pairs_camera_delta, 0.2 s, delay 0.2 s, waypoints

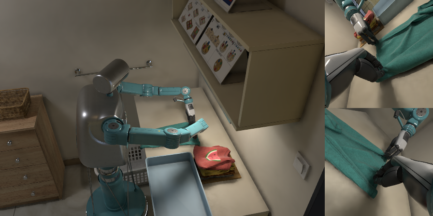R 215 193 1964, 3 78 62, -7 -62 78, 0, tips 14 44 124, 21 52 126, 4 51 125. L 196 98 2099, 3 80 59, -38 -54 75, 0, tips 16 -41 122, 21 -56 124, 5 -57 124. Base. Camera 1378, -3 -80 -60

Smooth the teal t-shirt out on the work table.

R: position x=+0 y=+5 z=-2 rotation rx=+4.3 ry=-0.5 rz=+0.3 grip=+18 thumb thumb_x=+1 thumb_y=-15 thumb_z=+0 index index_x=+0 index_y=+13 index_z=-1 middle middle_x=+0 middle_y=+14 middle_z=+0 | L: position x=-1 y=+4 z=+8 rotation rx=-1.9 ry=+0.2 rz=-0.8 thumb thumb_x=+0 thumb_y=-8 thumb_z=-3 index index_x=+0 index_y=+8 index_z=-3 middle middle_x=-1 middle_y=+2 middle_z=-1
